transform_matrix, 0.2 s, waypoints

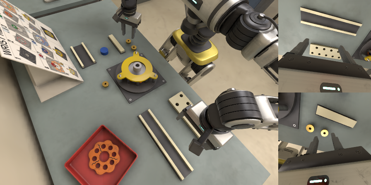R 286 -162 62, 0 0 -100, 63 -77 0, 43. L 324 400 132, 0 0 -100, 12 -99 0, 99. Base. Camera 547 384 566, -27 -37 -89, -89 45 8
right matrix: 0.774 0.634 -0.001 0.286 0.634 -0.774 0.004 -0.162 0.002 -0.003 -1.000 0.062; gripper: 0.043
left matrix: 0.993 0.115 -0.001 0.324 0.115 -0.993 0.002 0.400 -0.001 -0.002 -1.000 0.132; gripper: 0.099
base: 0.000 0.000 0.000

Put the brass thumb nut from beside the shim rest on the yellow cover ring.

right matrix: 0.762 0.647 -0.001 0.286 0.647 -0.762 -0.001 -0.162 -0.001 0.000 -1.000 0.045
left matrix: 0.992 0.124 -0.002 0.324 0.124 -0.992 -0.006 0.400 -0.003 0.005 -1.000 0.132
